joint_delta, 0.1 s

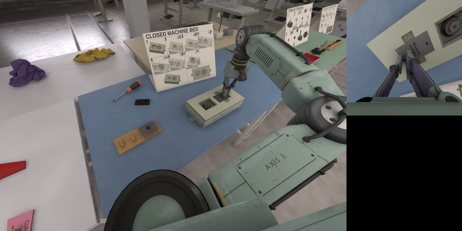R joints 84 106 -88 79 106 -94 9, 652 -397 80, 0 0 -100, 22 98 0, 8. Torso joints 618. Base. Head -13 51. Camera 230 -18 492, 62 -15 -77, -23 -97 0

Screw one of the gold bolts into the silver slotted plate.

R503517476500521520781492 T501 B500500500 E500500
